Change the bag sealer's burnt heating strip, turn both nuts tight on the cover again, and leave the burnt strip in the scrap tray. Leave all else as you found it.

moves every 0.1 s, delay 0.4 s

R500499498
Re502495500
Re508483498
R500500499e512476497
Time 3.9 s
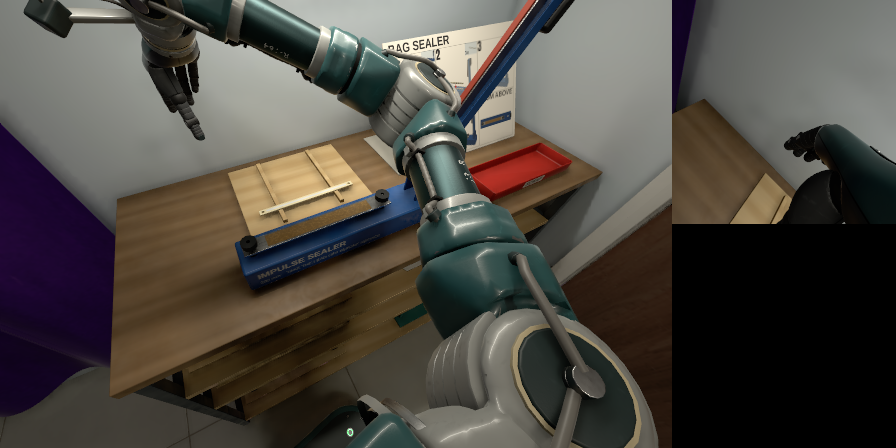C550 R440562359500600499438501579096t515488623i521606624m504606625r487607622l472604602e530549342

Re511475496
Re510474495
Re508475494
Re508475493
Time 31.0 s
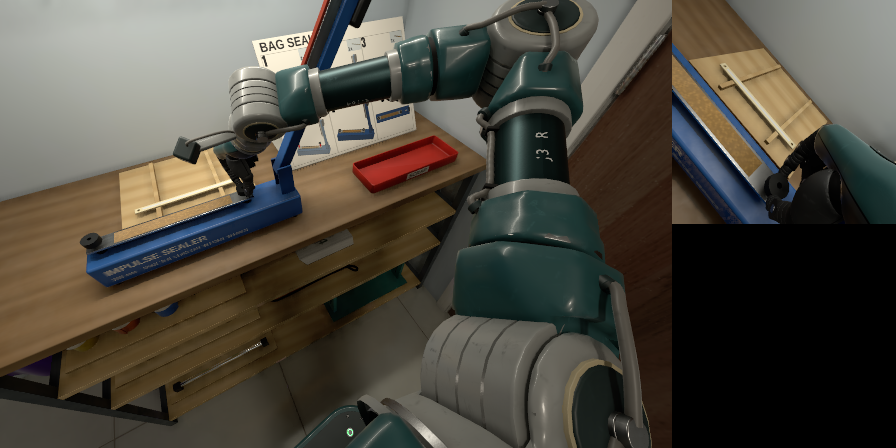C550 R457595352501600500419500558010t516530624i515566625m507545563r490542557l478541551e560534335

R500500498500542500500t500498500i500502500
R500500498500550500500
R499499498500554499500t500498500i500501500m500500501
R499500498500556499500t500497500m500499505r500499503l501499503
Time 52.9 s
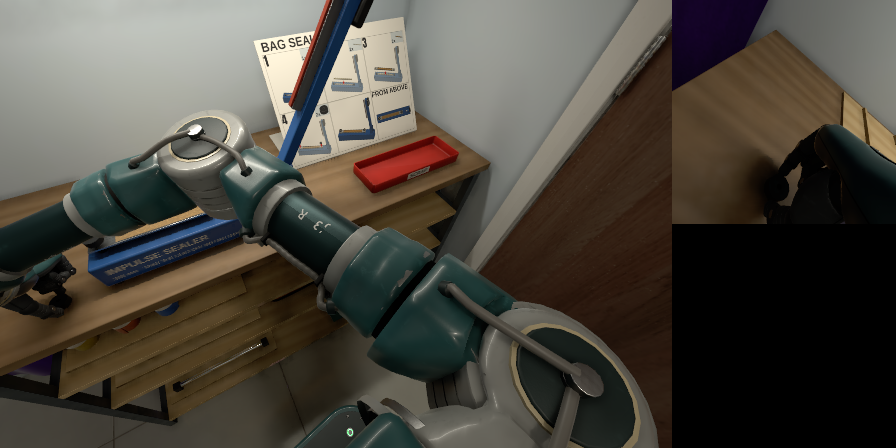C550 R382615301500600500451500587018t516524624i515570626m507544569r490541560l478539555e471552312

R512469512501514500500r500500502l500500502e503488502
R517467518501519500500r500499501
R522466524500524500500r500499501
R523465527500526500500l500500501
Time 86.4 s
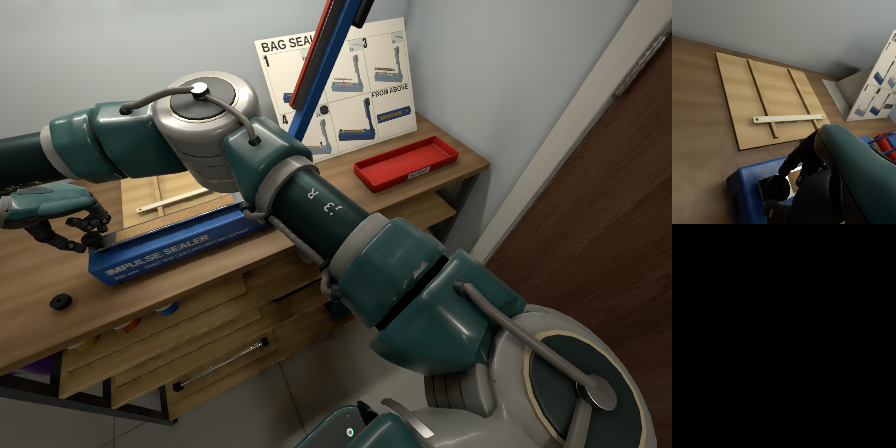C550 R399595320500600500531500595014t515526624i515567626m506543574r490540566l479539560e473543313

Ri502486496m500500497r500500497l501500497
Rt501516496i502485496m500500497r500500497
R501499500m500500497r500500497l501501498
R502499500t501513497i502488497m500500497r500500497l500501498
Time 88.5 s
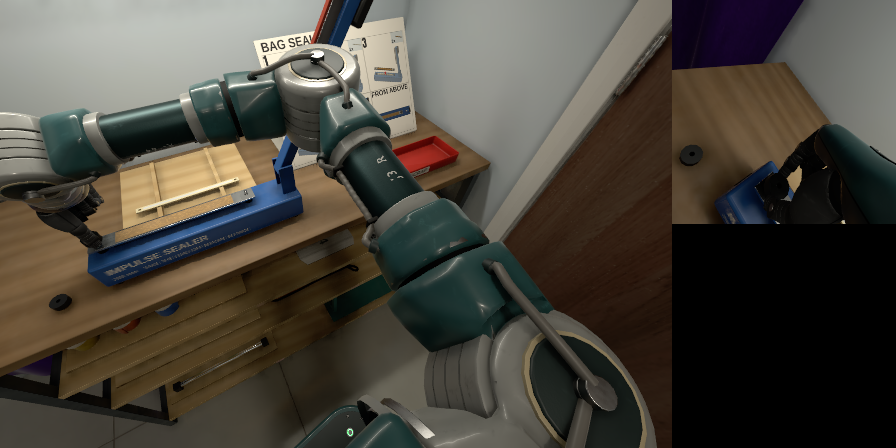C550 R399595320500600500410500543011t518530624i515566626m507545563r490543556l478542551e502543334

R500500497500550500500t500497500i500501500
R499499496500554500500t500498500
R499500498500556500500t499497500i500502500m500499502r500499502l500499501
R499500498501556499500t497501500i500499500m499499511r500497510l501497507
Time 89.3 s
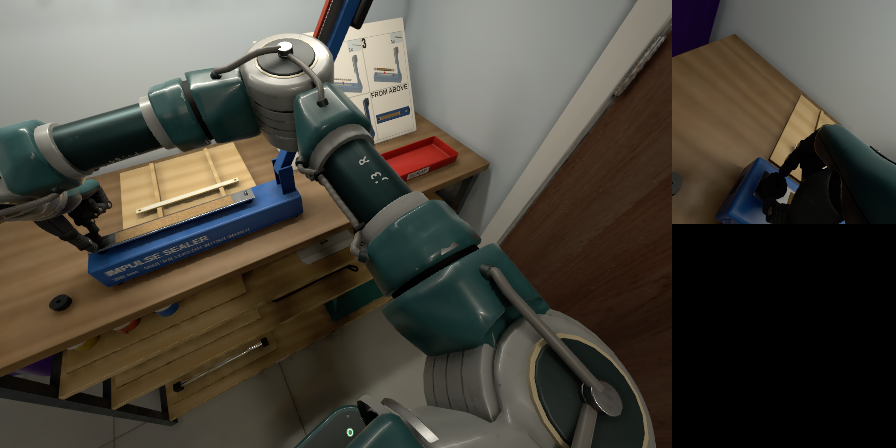C550 R399595321499600499467501595016t517525624i515569625m507544565r490542557l478541552e485538323

R501500500500487500500t503514496m500500497r500500497l501500497
R501499500500462499500t503514496m500500497r500500497l501500498e526496524
R501499500500448500500m500500497l500500498
R501500500500444500500m500500497r500500497l500500498
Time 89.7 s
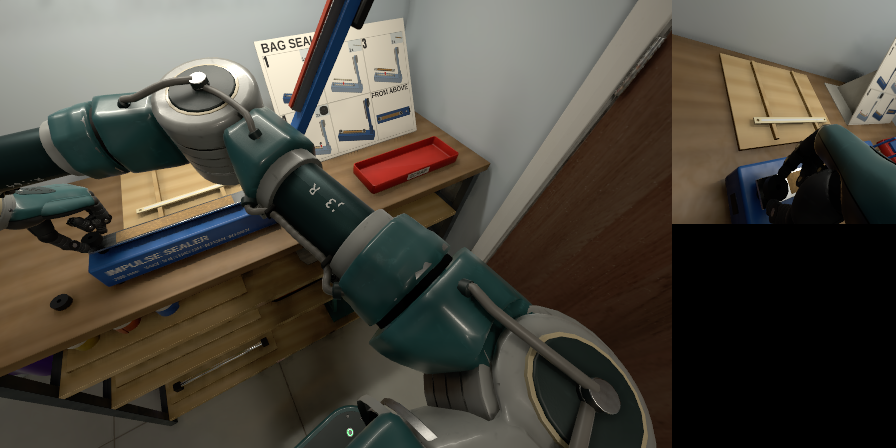C550 R400595320500600500531500595010t513528624i516564624m506544571r490540563l479539557e473541313

R501500500500442500500m500500497l500500498
R500500499500442500500
R500500499500444500500t499513496i502487496m500500497r500501498l500501499
R500500499500447501500e531511517
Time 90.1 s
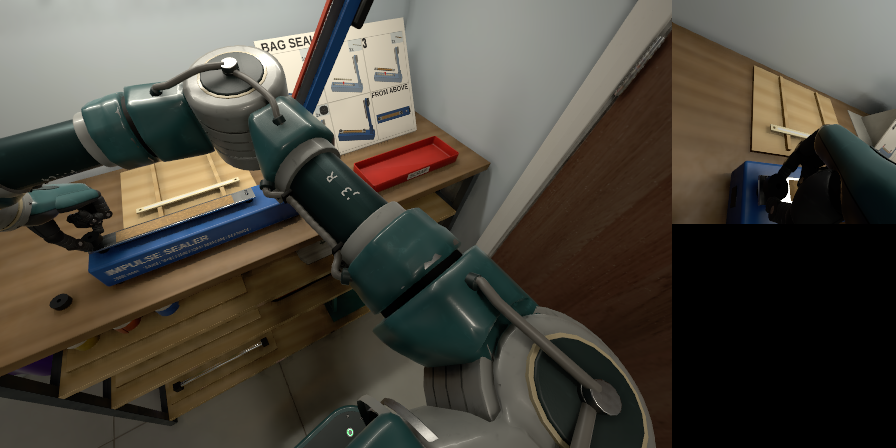C550 R399595320500600500477500597010t515529624i515564625m506544568r490540560l479539554e486538325

R500499499500460501500t499507498i501492498m500500499e519503509
Rt500501500i500499500m500500502r500499501l500499500
R500500498499506500500t500499500i501500500m500500502e499503500
R501500498499530500500t500498500i501501500l500499501e487502495
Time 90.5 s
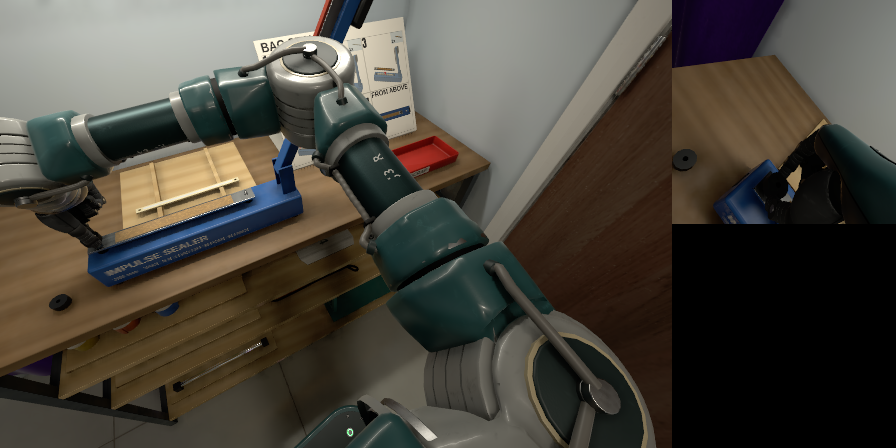C550 R399595321501600501413500550010t517530624i515565625m506544564r490540558l479540552e501542334

R501500498499545500500t500497500i500501500
R500500498500552500500t500497500i499501499
R500500498501555499500t500497500
R499499498501556499500t500497500i500501500m500500502r500500502l501500501
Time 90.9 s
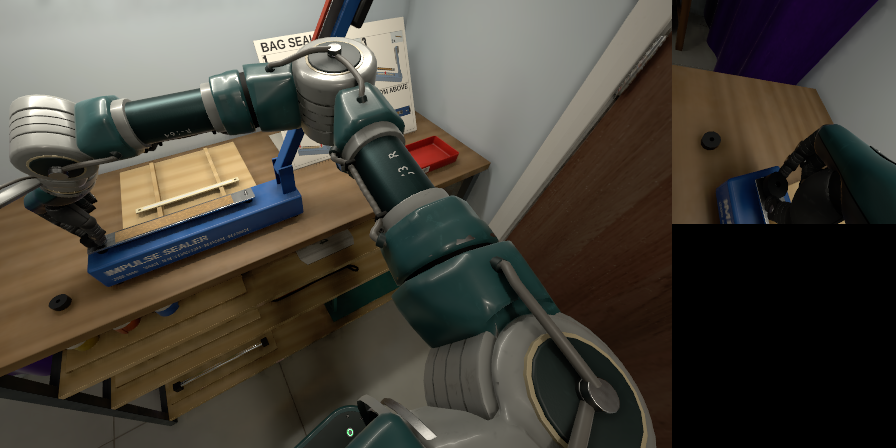C550 R399595321500600500407500537012t516528624i515567625m506544565r490540558l478539552e501542334

R499499498501556500500t499499501i500500501m500500505r500500503l501500503e455496466
R499499498500556500500i500500501m500500506e456509466
R499499498500549499500t499503500i500498500m500500507r500501506l500500505
R500501498500528499500t499500500i500495500e477514481
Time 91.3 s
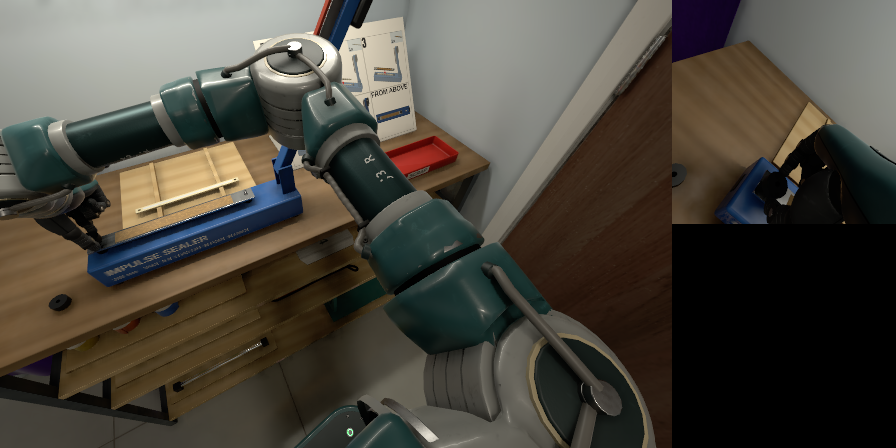C550 R399595320500600500458500591016t516525624i515569624m506544565r490540559l478539553e487538325

R501500498t500503500i500498500m500500502
Rt501507499i501494499m500500499r499500500l500501500
Rt501514497i502489497m500500497r500500497l500500497
Rt501517495i502486495m500500497r500500497l501500497
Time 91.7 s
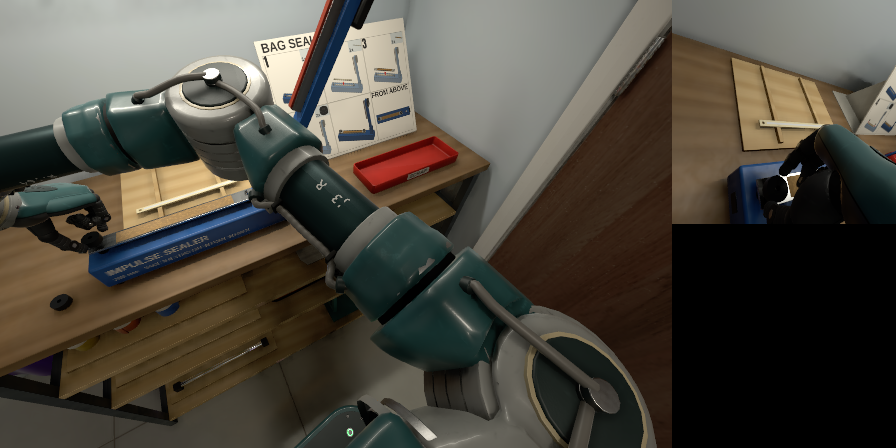C550 R399595320500600500529500596016t515525624i515569625m506543573r491540564l479539558e473542313

Rm500500497r500500497l501501497
R501499500500494500500i502487496m500500497r500500497l501501498
R501499500500474500500m500500497r500500497l500500498
R501499500500454500500t501515496m500500497r500500497l500500498
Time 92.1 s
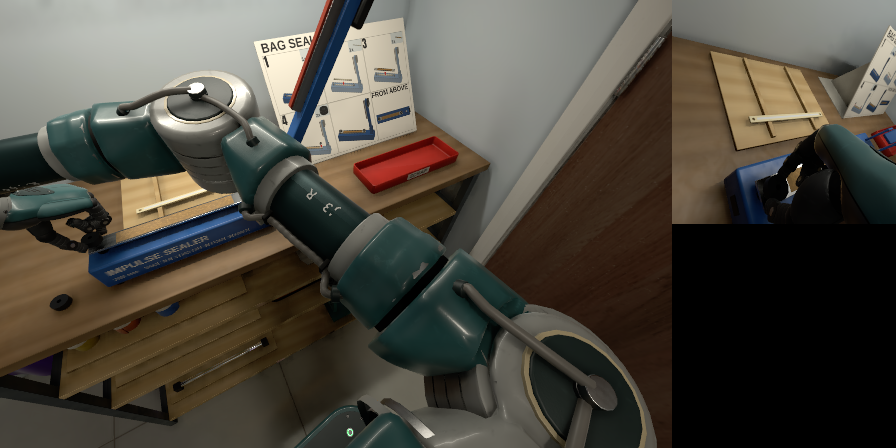C550 R399595320500600500531500595011t516528624i516564625m507543572r490540564l479539557e473543313

R502499500500445500500
R501499500500443500500m500500497r500501497l500501498
R501499500500442500500
R500499499500443500500
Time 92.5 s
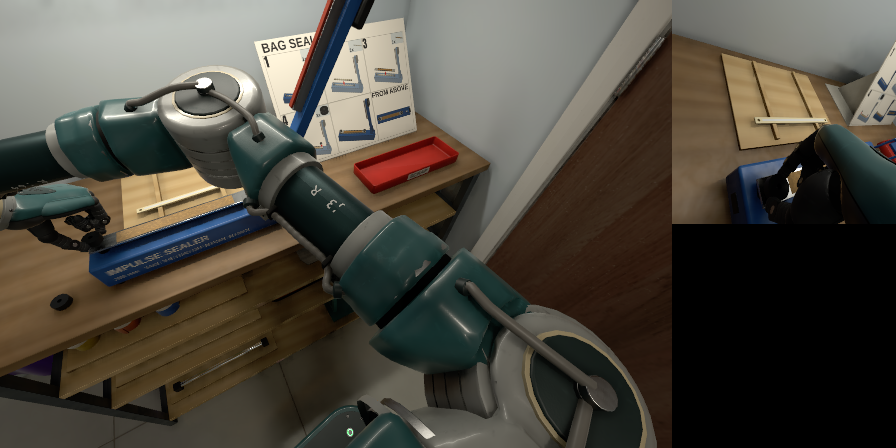C550 R400595320500600500507500600010t515529624i516564625m507543568r490540560l479540554e480540320

R500499499500446501500t499514496i501486496m500501498r499501499l500501499
R500499499500451501500t499511497i501488497e526508513
R500499500500470501500t500504499i501495499m499500500r500500499
R500499500499493501500t500499500i501500500m500499501r501499500l500499501
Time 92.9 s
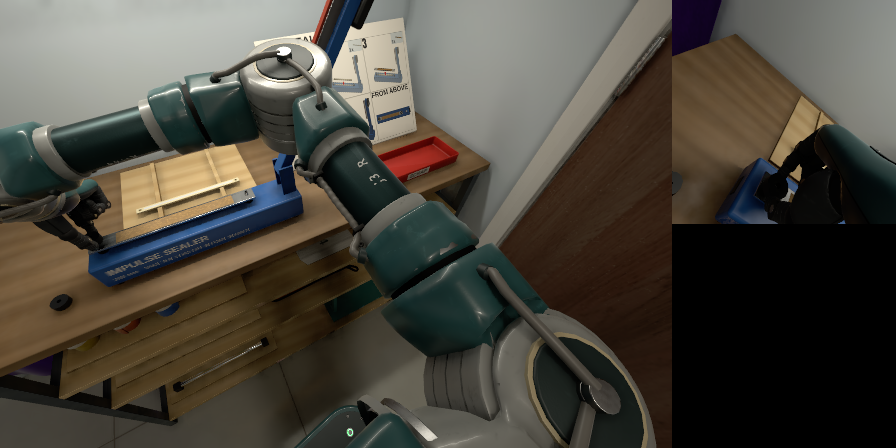C550 R399595321501600500432500573010t517529624i516565625m507543565r490541557l479541552e497541332

R501500498499520500500t500498500i501501500e494502498
R501500497500541500500t499498500i500501500r500500501
R500500497500552500500t499497500i500501500
R500500498500555500500t500499500i500499499
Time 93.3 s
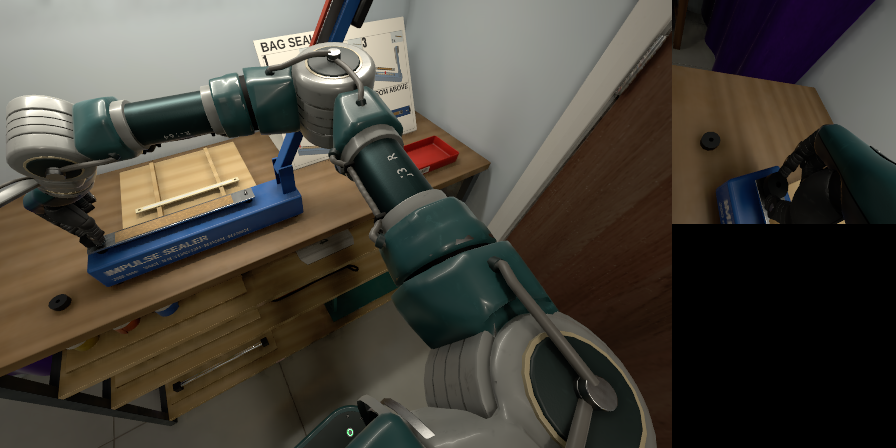C550 R399594321500600500404500528011t518529624i516566625m506544564r490541557l478541551e503543335

R500500498500556499500t500499500i500500499
R499500498501556499500t498501500i499499500m500500510r500499509l501498507
R498499498501556499500t498504500i499498500
R499500498500554500500t498499500
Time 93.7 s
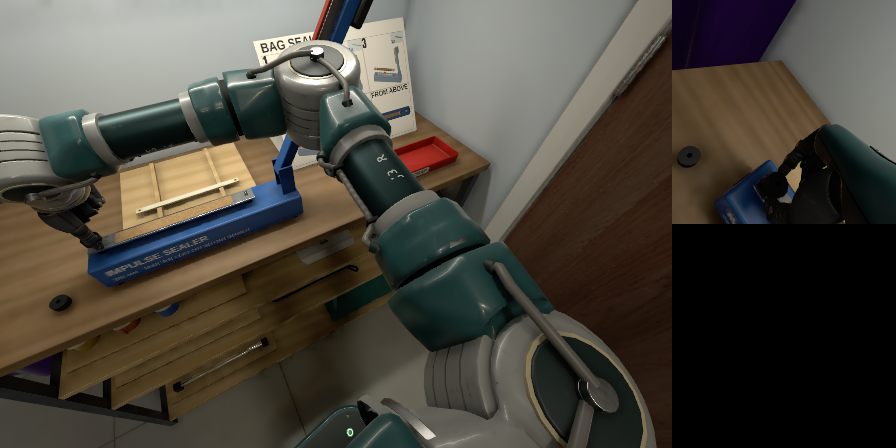C550 R399595320499600499434500575014t517526624i516568626m507543564r490541558l478541552e493540329

R500500497500537500500t501501500i500501500
R500500498500514499500t502506499i500496499m500501500r500500499
R501500499500485499500t502512498i501491498m500500497r500500497l500501498
R501500500500460500500t502516496i502486496l501500497e527497526
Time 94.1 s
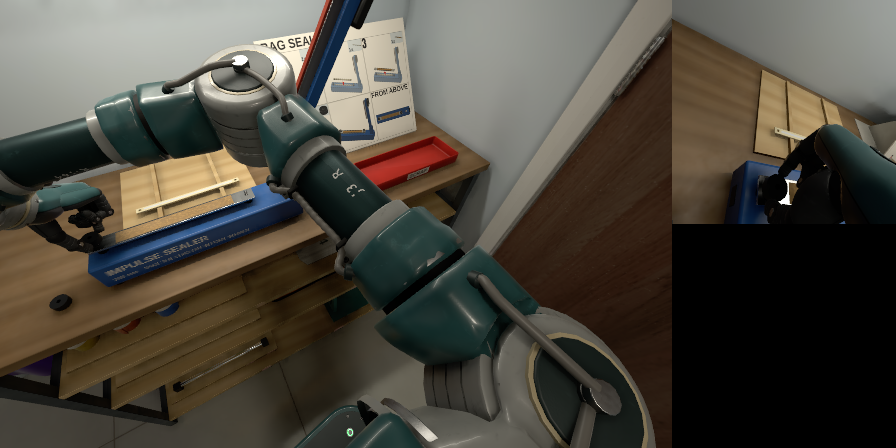C550 R399595320500600500509500600014t513526624i515567625m507543573r490540566l479539559e476541316

R502499501500447500500m500500497r500500497l501500497
R501499501500443500500t501515496i502486496m500500497r500500497l501500497
R501499500500442500500m500500497r500500497
R500499499500443500500m500500497r500500497l500500498
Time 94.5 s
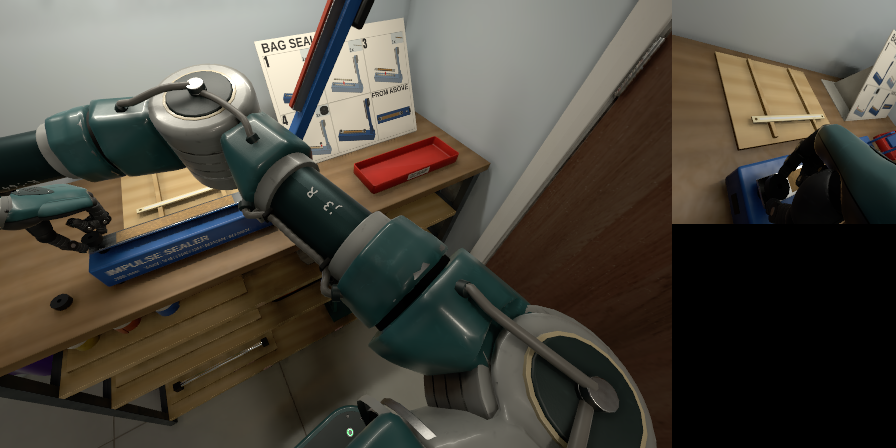C550 R399595320500600500514500599011t515528624i515566625m507543572r490540564l479539558e478540318

R500499499500445501500m500500497r500500497l500500498
R500500499500448501500e530510516
R500499500500461501500t500507498i501493498r500500499e520503509
R500499499500483501500t500499500i500499500m500500502r500500502l500500501
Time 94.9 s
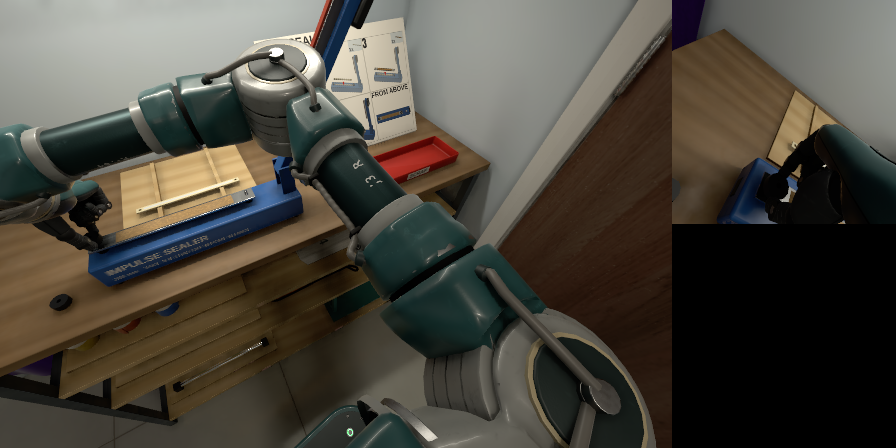C550 R399595320501600500438500578010t516529624i515565625m507543569r491540561l479539555e495541331

R500499499499510500500t500498500i500500499m500500502e497502499
R501500498499534500500t499498500i500501500r500500501e485501494
R500500498500548500500t499498500i500501500
R500500498501554500500t500497500i500502500
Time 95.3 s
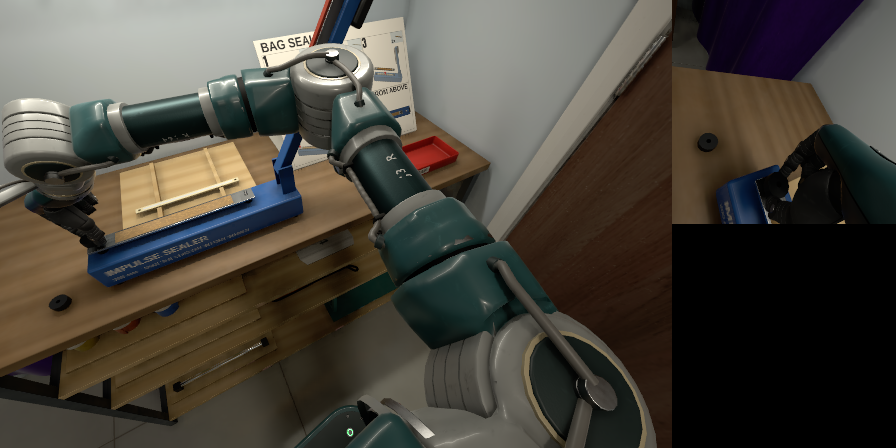C550 R399595321500600501404500526011t516529624i515566625m507543566r491540559l479539553e503542335

R499500498501556500500t500499500i501500500
R499500498500556500500t500498500i500499500m500500501r500500501l500500501
R499499498500556499500t499504500i500497500m499500506r499501506l500500506
R500499498500556499500i500497500
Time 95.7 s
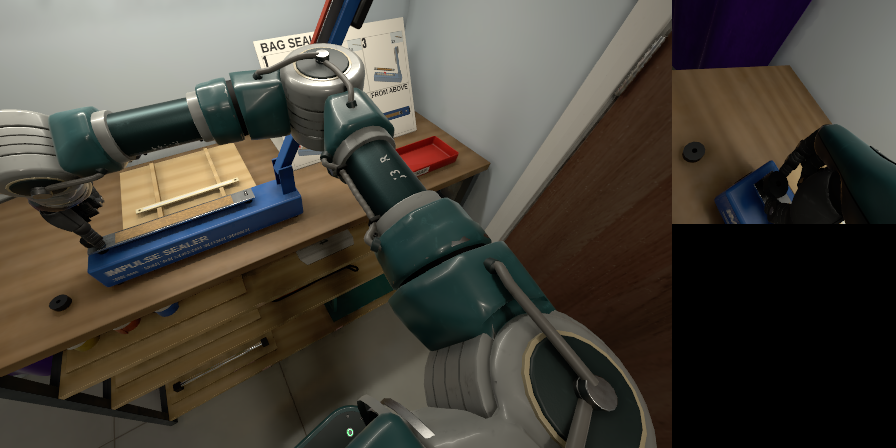C550 R399595320500600500428500570014t516526624i515569625m507543568r491540560l479539554e494541330

R500499497501546499500t499500500i500497500
R500499498501524499500t501501500i500501500r500500501
R500500499500496499500t502506499i500496499r500500499l500500499
R501500500500469500500t502512497i501491497m500500497r500500497l500500497
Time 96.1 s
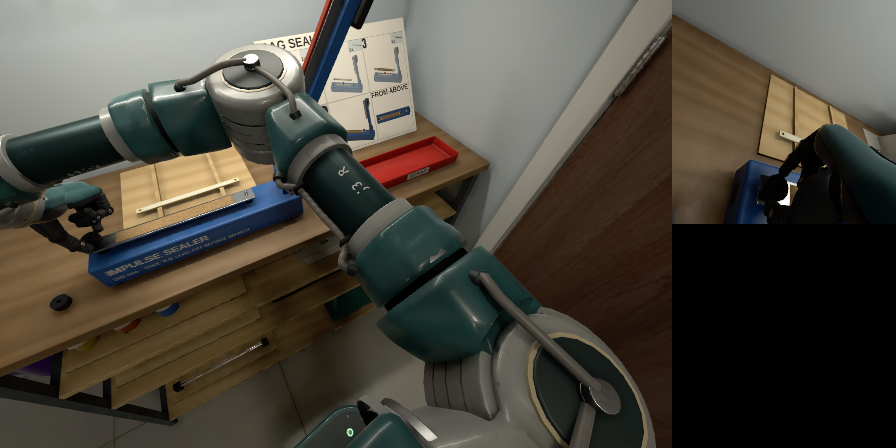C550 R399595320499600499511501599013t514526624i515567625m506543573r490540565l479539559e477541317

R502500501500452500500t502507499i501494499l501500497
R502499501500445500500t501507498i501494499m500500497r500500497l501501497
R501499500500443500500t499509498i501493499m500500497r500500497
R500499499500442500500t498511497i501491498m500500497l500500498
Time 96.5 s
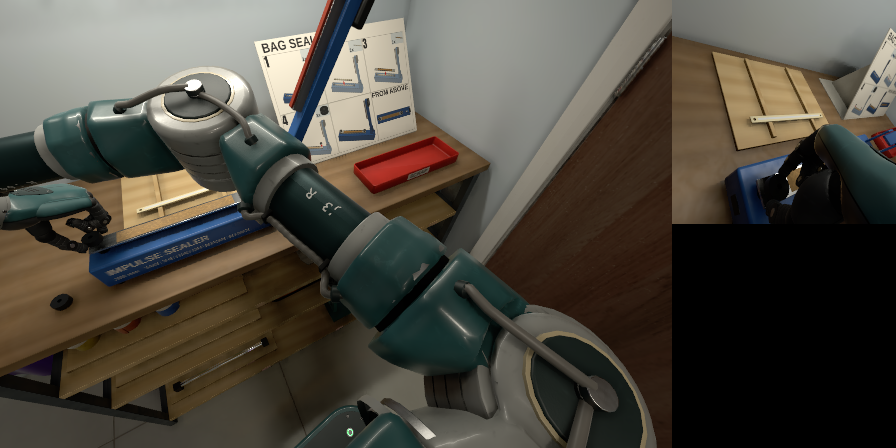C550 R399595320500600500521500598012t514527624i515567625m506543574r490540565l479539559e477540317

R500498499500443500500t499512497i502489497m500500497r500500497l500500498
R500498499500446501500t499512496i502487496m500500497l500500498
R500498499499454501500t499513496i502485495m500500497r500501497l500501498e524508512
R499497499499472501500m500500497l500501498
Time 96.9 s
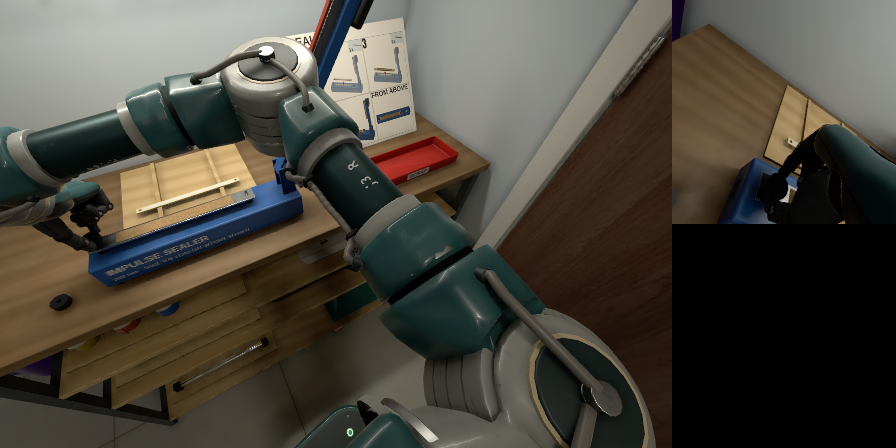C550 R399595320500600500445500583011t516529624i515566625m506543569r490540561l479540556e494539329

R499497499t500511497r500501498l500501498
Rm500501498r500501498
Rt500510498i502488497l500501499
R500500499t500505499i501493499m500501499r500501499
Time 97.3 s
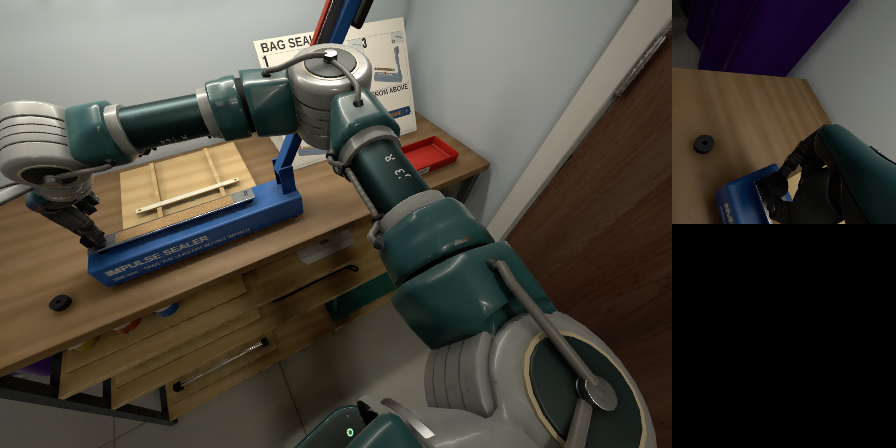C550 R399594320500600500404500527009t515531623i515566625m506544565r490541558l478541553e504542334

Rt500504499i501495499
R500501498m500500501r499501500
Rr499500501l501499501
R500501498
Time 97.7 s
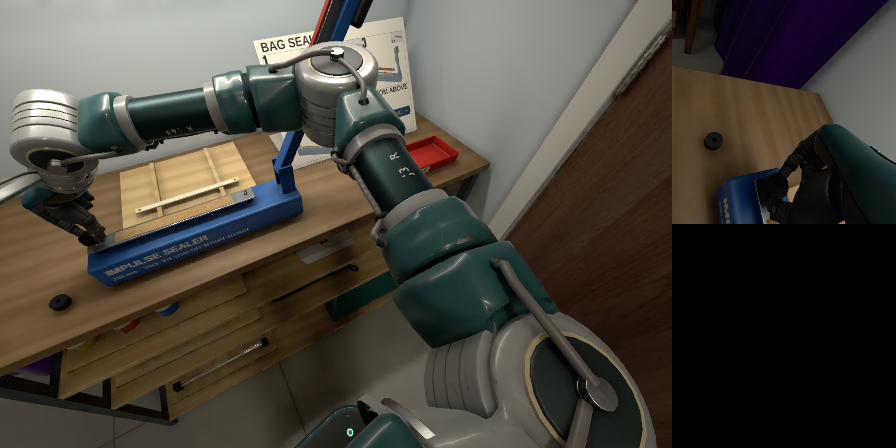C550 R399594321500600500403500523011t514529624i515565625m506544563r490542556l478542551e504542335

hold
hold
hold
R500500498500502500500t500502500i500497500
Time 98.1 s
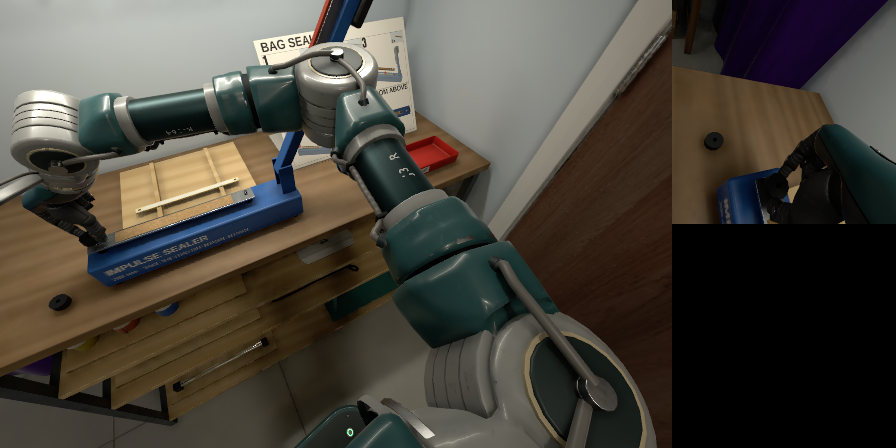C550 R399594321500600500403500524011t514529624i515566625m506545564r490542557l478542552e504543335

R501501498500508500500t500499500i500501500
R501501498500524500500e489501496
R501501498500540499500t500498500i500501500
R500501498500550499500t500497500i500501500
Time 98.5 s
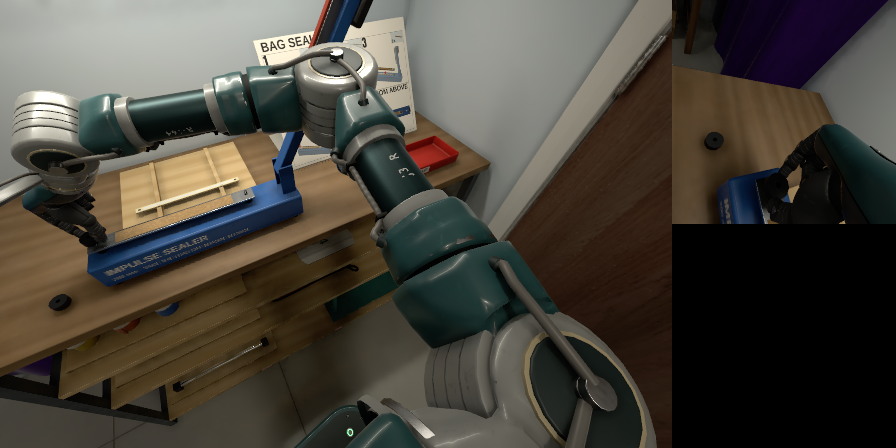C550 R399594321500600500403500524011t513529624i515566625m506545564r490542557l479541552e504543335

R500499498501554500500t500499500i500499500
R500499498501556500500t500499500i500500499
R499499499501557500500t502501500i500499500m500499510r501498509l500498508
R499500499501557499500t502503500i500497500
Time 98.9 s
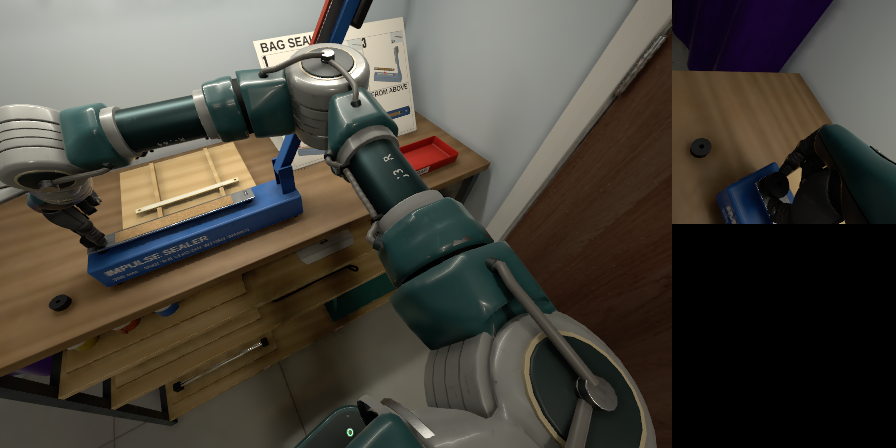C550 R399595320500600499421501561014t513528624i515569625m506545564r490542557l478541552e497540331

R499500498501555499500m500500508r500499507
R500500498500537499500t500499500i500496500
R501500498500513499500t501504499i501497499l501500500
R502500500500484500500t501509498i501490498m500500497r500500497l501500497
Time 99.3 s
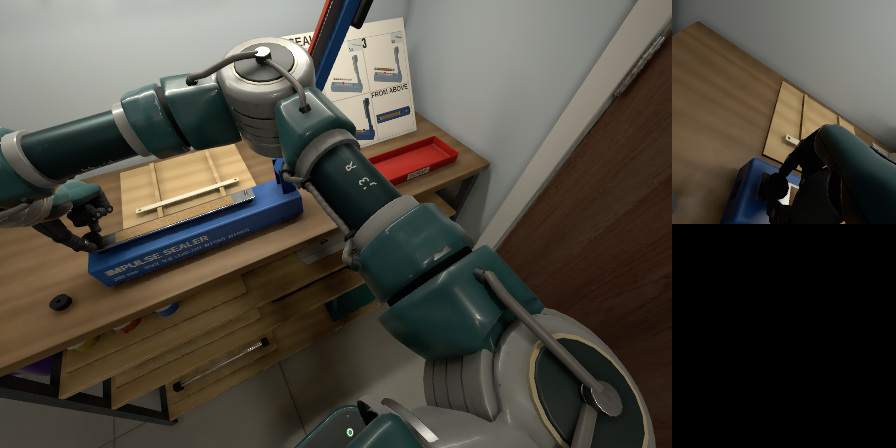C550 R399595320499600500489500599014t514527624i515568625m506543570r490540562l478539556e480539319

R501499500500461500500t502515496i502486496e528496526
R501499500500448500500m500500497r500500497
R501499500500444500500t499515496i502486496m500500497r500500497l501500497
R501499500500442500500t496514496m500500497
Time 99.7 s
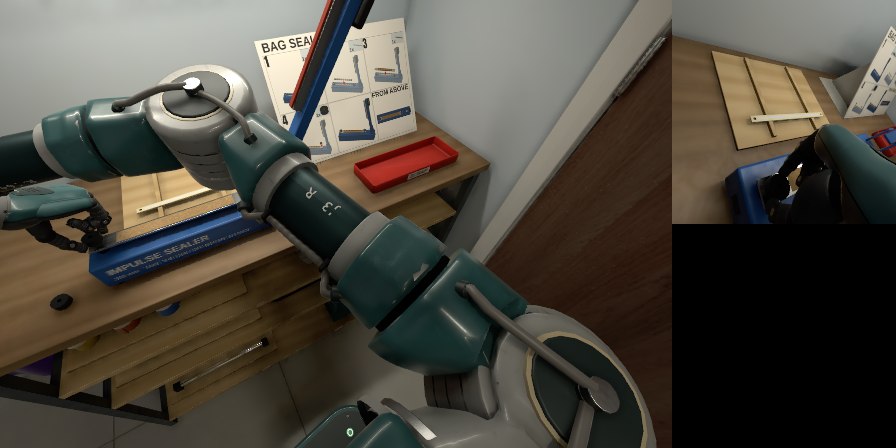C550 R399595320500600500528500596012t515528624i515567625m506544574r490540566l479539560e475540315

R500498499500442501500t491514496m500500497r500500497
R499497499500445501500t487513496m500500497r500500497l500500498
R501497500500448501500t486511497i503483495m500500497l500500498e530509516
R501497501500460501500e520502509
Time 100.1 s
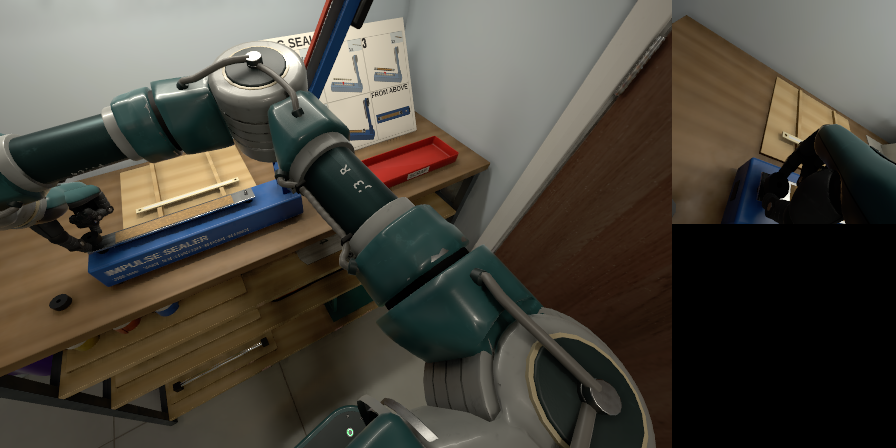C550 R400595320501600500456500590009t523530624i515565625m507544570r490540562l479539556e491539328

R499497500499480501500t488511496i503483495m500500497r500501498l500501498
R499498498499494501500
R500498499
Rt490511496i503485495m500501499r499501499l500501499
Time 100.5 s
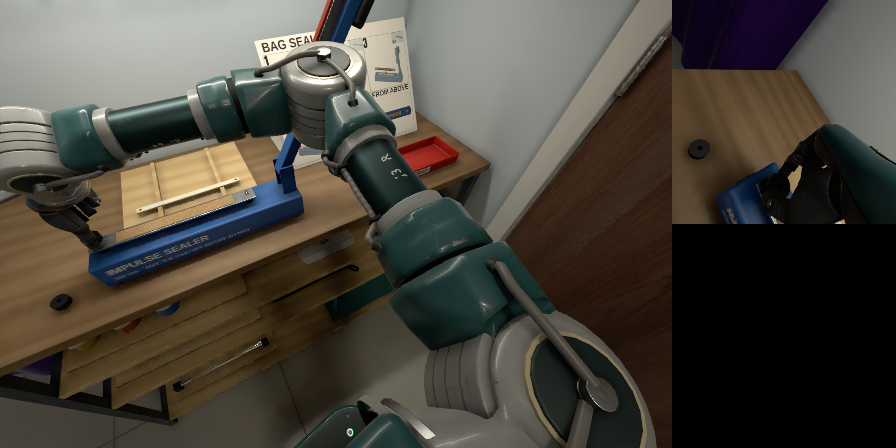C550 R399595320500600501406500533009t522532624i515567626m507544566r490540559l479539553e503542334

R501500504500502499500t499506498i501493498r500501500l500501500
R501501504500505499500t506500500i499501500m500500501r500500501l500500501
R501502503500516499500t506500500i498502500m500499501r500499501l500499501e494503498
R501503502500534499500t503499500i499502500e485502494
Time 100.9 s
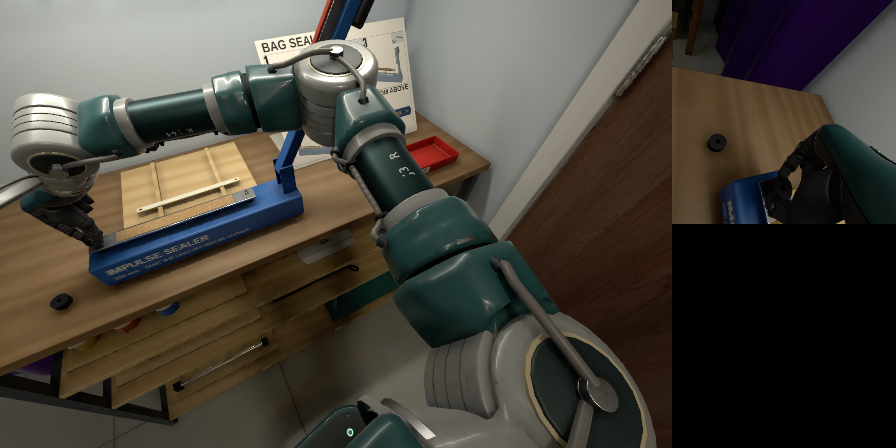C550 R399594320499600500403499522009t513531624i516565625m507544563r490541557l478541551e504542335

R501503500500548499500t500498500i500502500
R500500498500553500500t499498500i500501500
R499499497501555500500t500498500i500502500
R499500498501557499500t499497500i500501500m500500501r500500501l501500501
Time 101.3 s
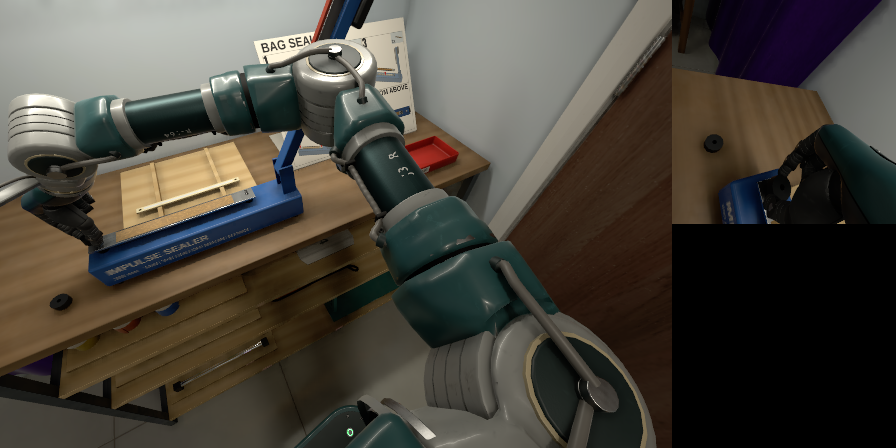C550 R399594320500600500407500537011t520529624i515568625m507544564r490540558l478540552e501542334

R499500498500557499500t496503500i500495500m499500511r500500508l501499507
R499499498500556500500i500495500r500500508l501499507
R500499498501548499500t497499500i500495500
R500499498501526499500t500503499i500498499m500501501
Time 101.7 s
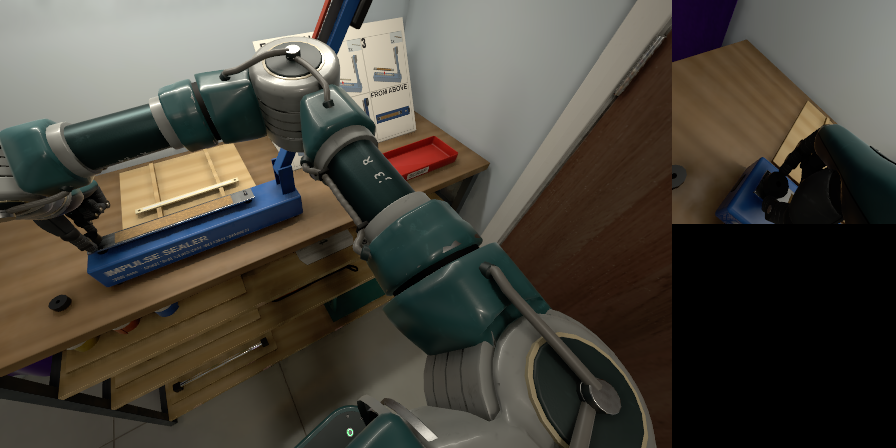C550 R399595320499600500459500591015t519527624i515570625m507544564r490540558l478540552e486539324

R501500498500499499500t501508498i501493498m500500498r500501498l500500499
R502500499500472500500t501514497i502487496m500500497r500500497l500500497
R502500500500453500500t501513497i502486496m500500497r500500497l501500497
R502499500500445500500t499513497i502485496m500500497r500500497l501501497
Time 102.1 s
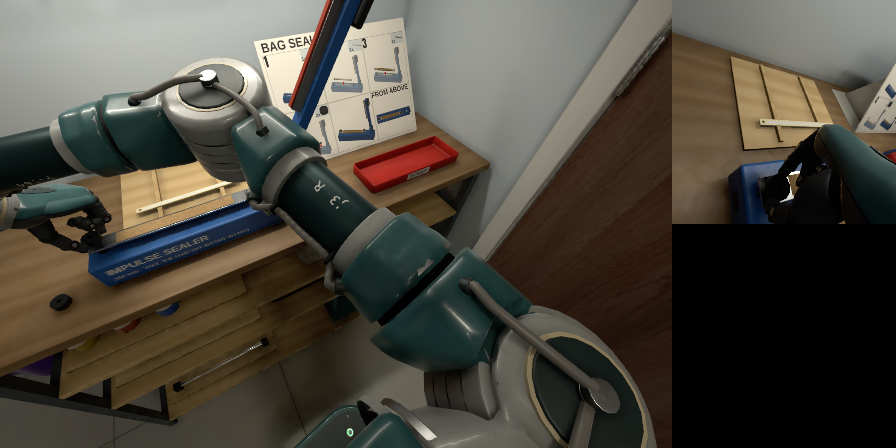C550 R399595320500600500530500595013t515526624i515566626m506543574r490540566l479539559e473541313

R501499500500443500500t495513496m500500497r500500497
R499499499500442500500t490513496m500500497r500500497l500500498
R498499498500443500500i503484495m500500497r500500497l500500498
R499498499500446501500
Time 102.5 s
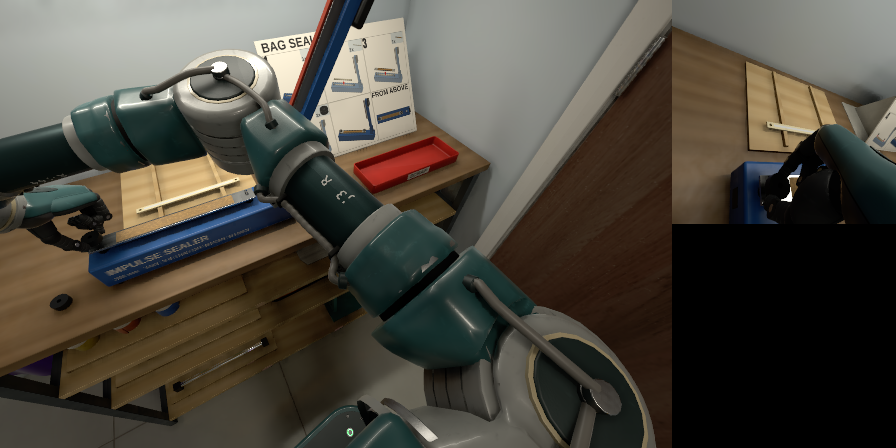C550 R399595320500600500475500597010t523529624i515565625m506544570r490540562l479539556e484538323

R500498499499452501500t491512496m500500497r500501498l500501498e525508513
R500498499499470501500
R501497501500489501500t488510497i503483495m500500497r499501498
R501498502
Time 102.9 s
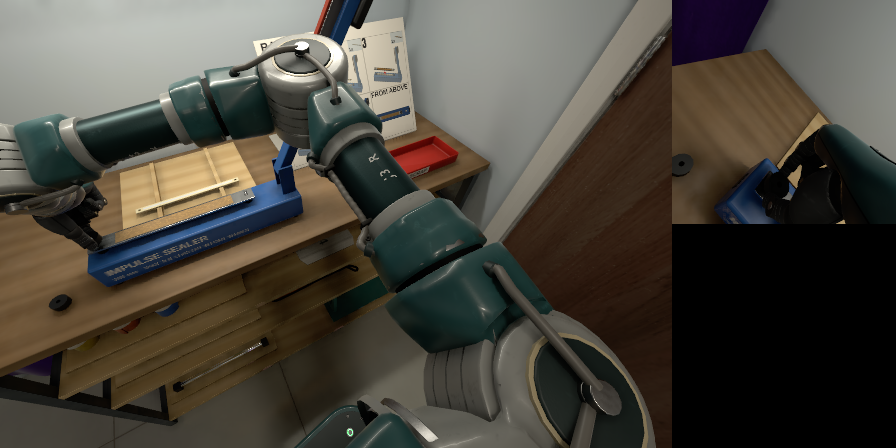C550 R399595320501600501413500549009t523531624i515566625m506544567r490540559l479540553e500541333

R501498502t487510496m500501498r500501499l500501499
R501500499500500500500 B500500500
Rt497512496i501486495r500502499
R501501502t501512497
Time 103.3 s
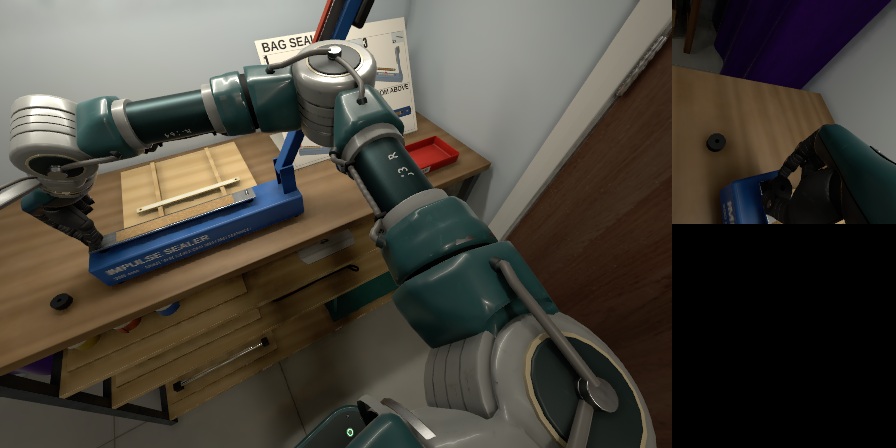C550 R399595320499600501403499523008t522532624i515565625m506544564r490541557l479541552e504542335

Rt504513497i501488496
Rt503511497i501489497
Rt500505499i501495499
Rt498500500i500499500
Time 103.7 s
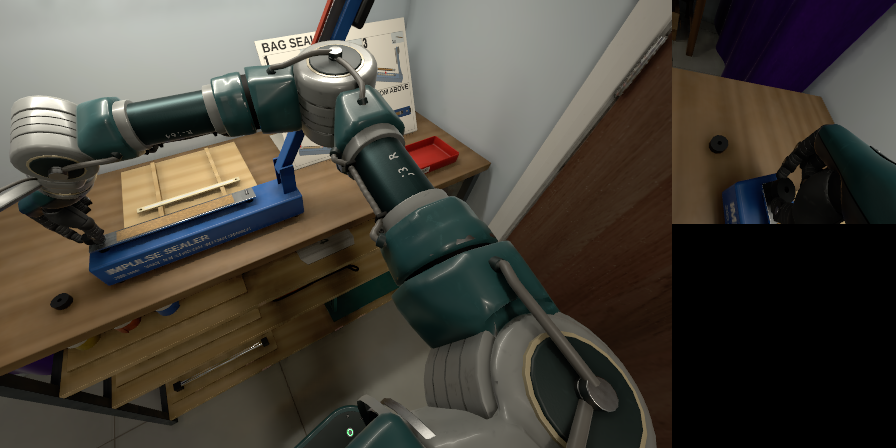C550 R399594319499600501403499522008t510530623i516563625m506545562r490543556l478542551e504542335

Rt498499500i500501500
Rt498498500
Rt498498499i500501499
Rt498495499i500503499m500500501r500499501
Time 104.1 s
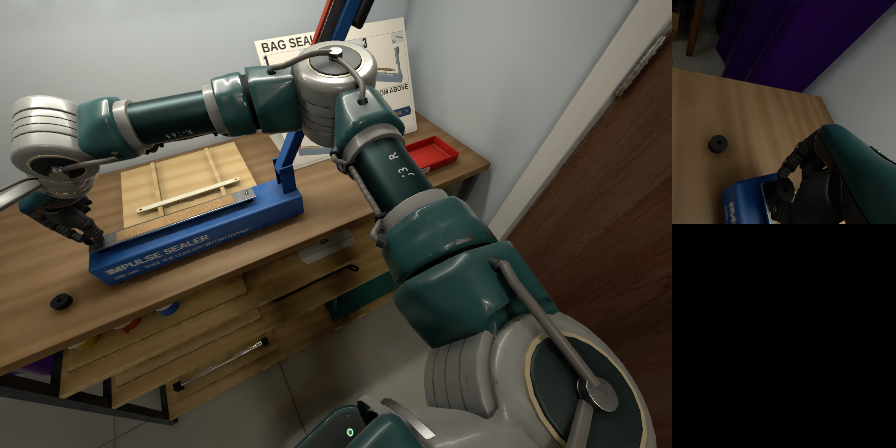C550 R399594319499600501403498522010t513530624i517564625m506545562r490543556l478542551e504542335

Rt501494500i499506500m500499505r500499502l500499501
Rt503495501i499507501m500498507r500498506l500498505
Rt504497501i499504501m500498508r500499504l500499504
Rm500500506
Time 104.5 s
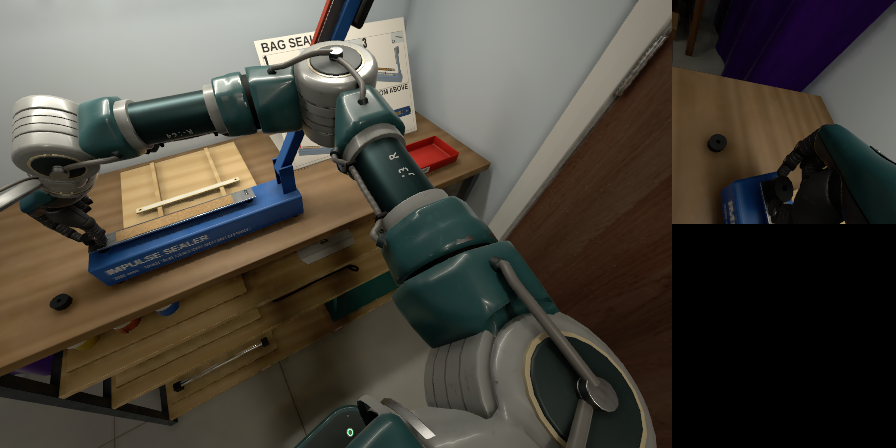C550 R399595320499600501403499523014t511527623i516567625m506545562r490543556l478542551e504542335

Rm500501504r500500502l501498503
Rl501498503
Rr500500502
Rm500500501r500500502l500500501
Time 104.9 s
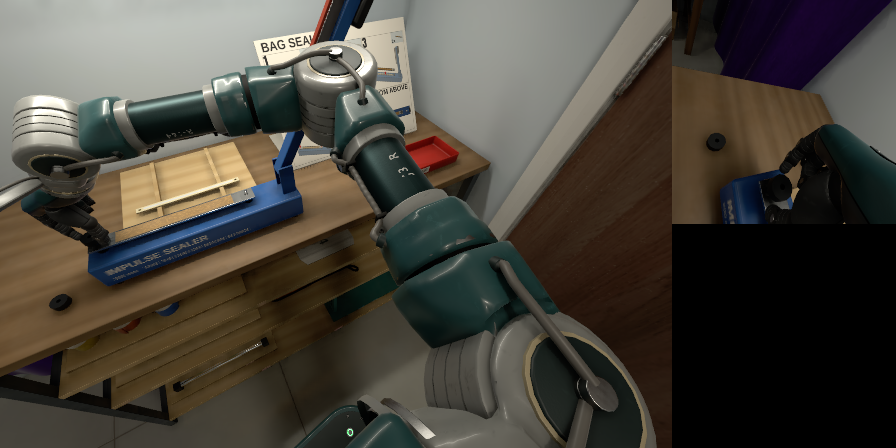C550 R399595320499600500403499523022t514521624i515573626m506543572r490541561l478540555e504542335

Rr500500502l500501501
R500499501500501499500r500500502
R501499504l500501501
R501499504499501499500r500499501
R501500503
